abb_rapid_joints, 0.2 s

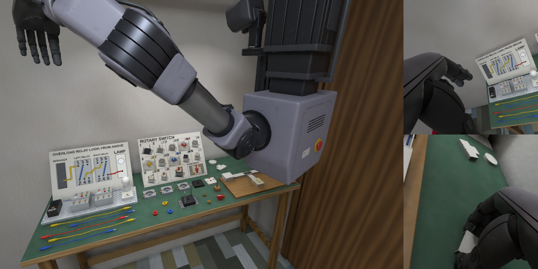R joints 7 48 67 83 -64 -69, 428 -559 18, 0 0 -100, 76 65 0, 32, tips 15 23 125, 23 70 126, 5 70 126, -11 40 66, -27 37 60. L joints 12 129 59 -45 86 156, 371 564 739, 0 0 -100, -100 0 0, 96, tips 15 12 123, 26 -105 124, 5 -106 125, -16 -106 122, -40 -102 103. Torso joints 697. Base. Camera -294 642 746, 70 -62 -35, -66 -75 1
T_ROB_R: MoveAbsJ [6.9,48.1,66.5,83.2,-64.1,-68.9], vmax, fine, tool0;
T_ROB_R: g_MoveTo 31.9;
T_ROB_R: Set_thumb [15.1,22.9,124.8];
T_ROB_R: Set_index [22.5,69.9,125.6];
T_ROB_R: Set_middle [5.0,69.6,125.6];
T_ROB_R: Set_ring [-11.3,40.0,66.1];
T_ROB_R: Set_little [-27.0,37.4,59.8];
T_ROB_L: MoveAbsJ [11.8,128.5,59.1,-45.2,85.6,156.2], vmax, fine, tool0;
T_ROB_L: g_MoveTo 96.0;
T_ROB_L: Set_thumb [15.0,12.0,123.1];
T_ROB_L: Set_index [25.9,-105.4,124.4];
T_ROB_L: Set_middle [5.0,-106.2,125.3];
T_ROB_L: Set_ring [-16.1,-106.3,121.7];
T_ROB_L: Set_little [-39.7,-102.0,103.2];
Set_torso [697.3];
Set_base [0.0,0.0,0.0];

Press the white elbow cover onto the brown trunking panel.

T_ROB_R: g_MoveTo 14.6;
T_ROB_R: Set_thumb [17.6,50.5,115.7];
T_ROB_R: Set_index [21.5,57.8,122.0];
T_ROB_R: Set_middle [5.0,57.5,121.1];
T_ROB_R: Set_ring [-11.3,40.0,63.6];
T_ROB_R: Set_little [-27.0,37.4,57.8];
